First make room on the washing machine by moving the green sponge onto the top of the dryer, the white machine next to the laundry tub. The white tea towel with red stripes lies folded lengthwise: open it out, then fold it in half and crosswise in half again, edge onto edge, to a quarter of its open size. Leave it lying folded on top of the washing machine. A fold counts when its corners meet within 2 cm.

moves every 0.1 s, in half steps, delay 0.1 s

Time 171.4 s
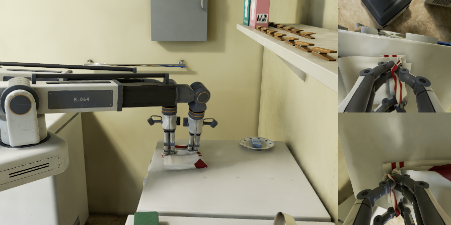C516 R526637586493596528503528404000t500492646i512505646m488504647e507576560 L503638585499600500499500600000t500507647i512492648m488493647e479576584

hold
L498498500t500488495
Rt500504497i500498498m500498498 Lt500493496i500506497m500504498
Rt500497499i500506500m500506499 Lt500503498i500498498m500496499
Rt500492500i500511500m500512500 Lt500509498i500492498m500491499
Rt500490500i500512500m500512500 Lt500510499i500491499m500490500
Rt500493501i500508501 Lt500509500
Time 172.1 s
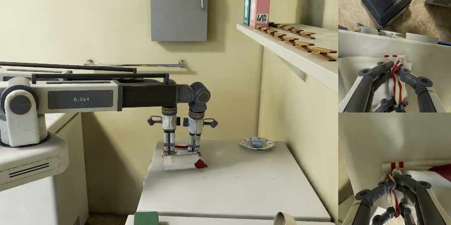C516 R526637586493596528503528404002t500489645i512509646m488508646e507576560 L503638585499600500499500600002t500510645i512490646m488491646e479576584

Rm500504500 Lt500504500i500496500m500496500
Lt500501500i500499500m500499500
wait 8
R498490499t500498500i500502500m500502501 L498490500t500502500i500498500m500498500
R498480499m500502501 L498480500
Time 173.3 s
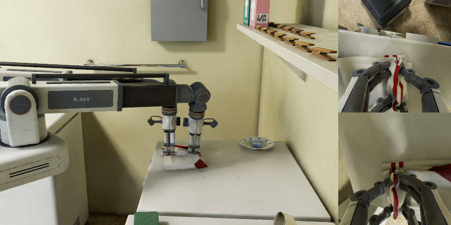C516 R526637586493596528503528404018t500482646i512517647m488517646e507576560 L503638585499600500499500600017t500518645i512483646m488483647e479576584

R498470499m500502500 L498468499m500498500
R500466500 L498464499500502500500t500504500i500496500m500496500
R502468500500498498500 L498466500500510500500t500511500i500488500m500488500
R504474501500496498500 L497474503500518500500t500511500i500489500m500489500
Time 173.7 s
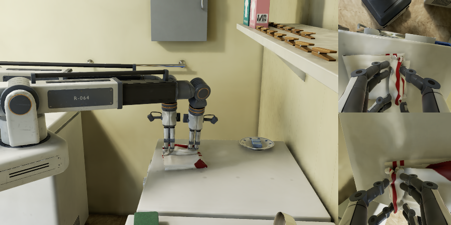C516 R526632586493596528503528404021t500480646i512519647m488518647e507572560 L503633585499600500500500600022t500520645i512481646m488481647e478571584

R507484502499492496500 L493484504500528500500
R509490504497490497500 L493490504500534500500
R511492503497488495500 L493494504500538500500
R511492503497488495500 L493494504500540498500
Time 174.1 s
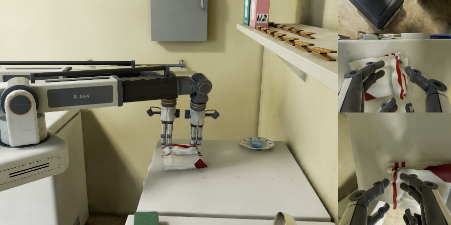C516 R528628586493596526510527404021t500480646i512519647m488519647e509569561 L503629585499600500521500598043t500531645i512470646m488470647e478569585

R509494504497488497500 L491494504500540498500
R509494504497490497500 L491492504500538500500
R507494502497492497500 L493494504500530500500
R504494501497494497500 L495496503500522500500
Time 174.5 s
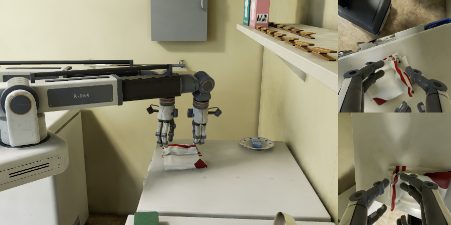C516 R531628586494597524517525405021t500480646i512519647m488519647e511568563 L501629586499600500545500589044t500531645i512470646m488470647e476568585

L496496501500512500500
R500498500500498500500
hold
hold
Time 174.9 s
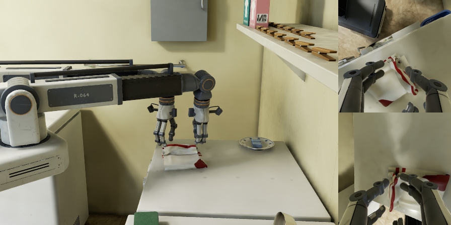C516 R532628587494597523521523405021t500480646i512519647m488519647e512568564 L501628587499600500554500584044t500531645i512470646m488470647e476568586

L494506500499496502500t500502500i500498500m500498500
L490516501497490505500
L486524503497488505500t500501500
L486526503497488505500
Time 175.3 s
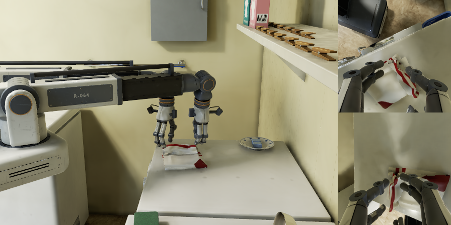C516 R532628587494597523521523405021t500480646i512519647m488519647e512568564 L500630587498600499551502586046t500532645i512469646m488469647e476569586

L490528501497492505500
L494528500
L498524499
L498518500
